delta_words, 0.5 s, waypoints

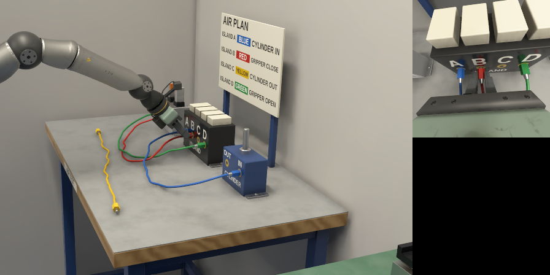R -51 558 1735, 61 74 29, 41 2 -91, 15. Camera 626, 1 31 95, 100 -3 0

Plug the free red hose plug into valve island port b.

R right 10 down 1 away 4 tipaway 0 close 15
